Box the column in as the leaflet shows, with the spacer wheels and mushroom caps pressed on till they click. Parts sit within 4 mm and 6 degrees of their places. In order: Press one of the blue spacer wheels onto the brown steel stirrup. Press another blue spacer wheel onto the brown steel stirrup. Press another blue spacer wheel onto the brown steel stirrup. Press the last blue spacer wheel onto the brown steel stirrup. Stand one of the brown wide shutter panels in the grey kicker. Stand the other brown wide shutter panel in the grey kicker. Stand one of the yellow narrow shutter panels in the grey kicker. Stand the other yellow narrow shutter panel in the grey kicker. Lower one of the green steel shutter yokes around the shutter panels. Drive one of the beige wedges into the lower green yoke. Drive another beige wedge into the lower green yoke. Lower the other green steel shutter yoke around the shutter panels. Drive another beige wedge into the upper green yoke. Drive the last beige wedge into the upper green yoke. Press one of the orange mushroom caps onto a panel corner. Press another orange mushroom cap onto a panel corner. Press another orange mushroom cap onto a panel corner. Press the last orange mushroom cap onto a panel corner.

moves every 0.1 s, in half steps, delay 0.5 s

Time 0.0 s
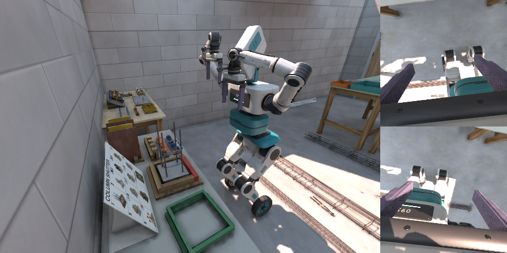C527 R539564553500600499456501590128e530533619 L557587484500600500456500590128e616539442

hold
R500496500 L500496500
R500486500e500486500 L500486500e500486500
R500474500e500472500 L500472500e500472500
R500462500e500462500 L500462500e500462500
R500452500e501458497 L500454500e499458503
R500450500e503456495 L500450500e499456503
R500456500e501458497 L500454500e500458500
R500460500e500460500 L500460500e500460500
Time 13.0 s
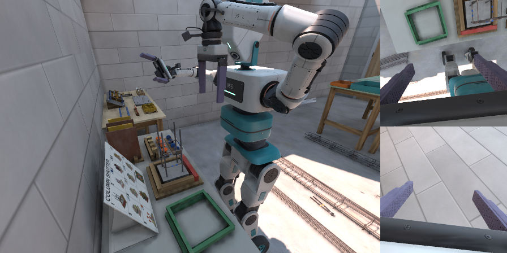C527 R440539484454480414437438548128e523559599 L518550406500600500463500593128e574503360

R507670618542522448500e504498501
R522650613544514454500e501494502
R537630601541506457500e496496499
R548608588535500459500e494494500
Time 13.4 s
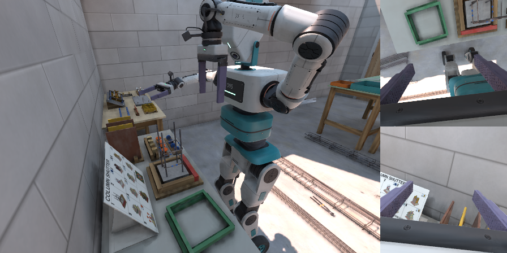C527 R429585511425525438437504578128e536564602 L518550406500600500463500593128e574503360

R554590575527498462500e496498499
R556572562522496465500
R552556550517496469500
R545544540513496475500
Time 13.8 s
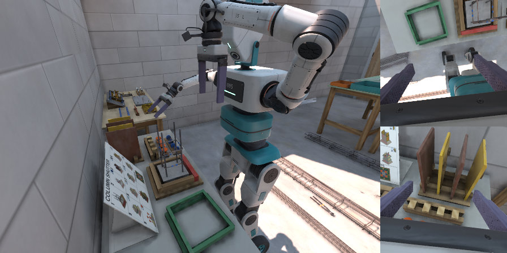C527 R432622536436567463451500587128e537563602 L518550406500600500463500593128e574503360

R535530529509496482500
R525518519506496487500
R514508510504498492500
hold
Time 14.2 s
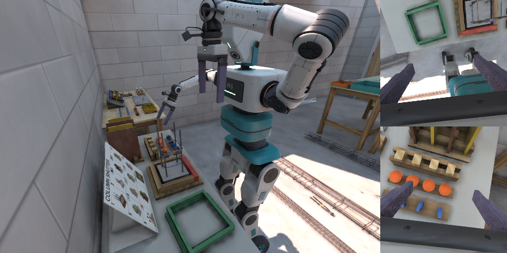C527 R444640552458588477448498586128e536562602 L518550406500600500463500593128e574503360

hold
R500506500500500500460e500504500 L499504498500502500460
R502536499500500500460e489502497 L496526489499514504460
R501564497500500500460e477500495 L491552478496528508460
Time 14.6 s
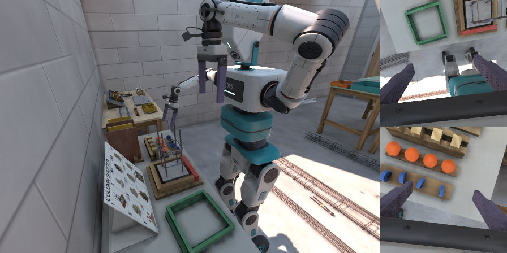C527 R452646557471594481446500584128e536561602 L518550406500600500463500593128e574503360

R502572499e464488493 L484576470497540511500
R498564501500500500460e459484490 L479590467499548515460
R502540499500500500460e475492494 L482594466499552515462
R502512499500500500467 L485592467499554517500
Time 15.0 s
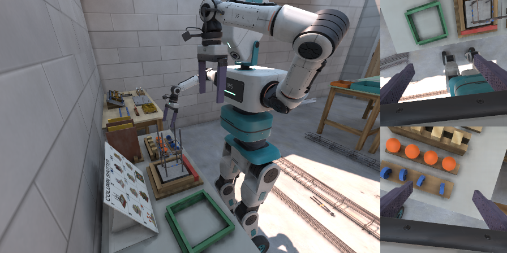C527 R452648558471594481446500584128e534562602 L518551406499600500465500594128e575504359

L484592465501552516500
L484594463503552516500
L485596467505552515500e542574467
L486594471507552515500e542566476
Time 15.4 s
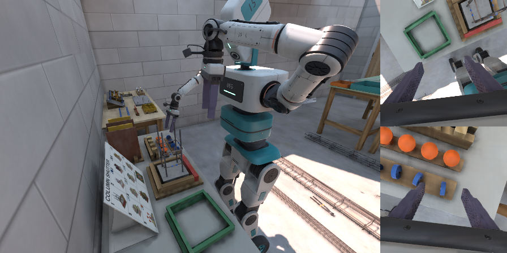C527 R452662557472594481445501584059e527560600 L514569399490599500497500600069e578516349

L485592473507552515500e536562482
L485592473509552514500e530554488
L484592471511552513500
L486588471510550511500
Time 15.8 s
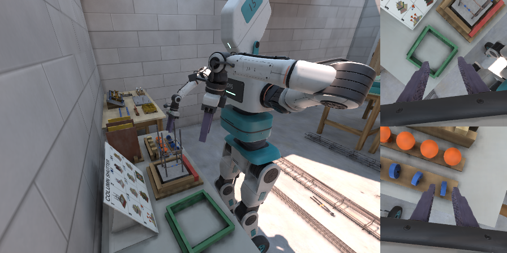C527 R452663557472594481445500584036e527559600 L510590391479597509537500593060e585533340

L491572473509542510500
L493552479506530506500
L496526489501516504500
L499506498501506502500
